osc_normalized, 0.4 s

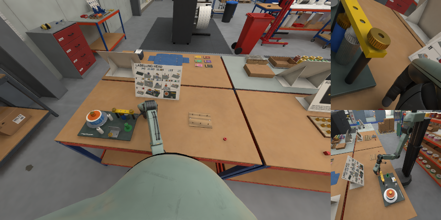R 609 250 24, 1 0 -100, 77 64 0, 16, tips 20 31 149, 20 81 151, 8 52 89, -13 49 80. Base. Head 7 52. Camera 105 9 769, 61 8 -79, 12 -99 0

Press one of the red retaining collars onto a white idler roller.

[0.001, -0.001, -0.015, 0.000, 0.000, 0.000, 0.93, 0.001, 0.037, 0.000, 0.011, -0.056, 0.001, 0.000, 0.000, 0.000, 0.000, 0.000, 0.000, 0.000, 0.000, 0.000, 0.000, 0.000]
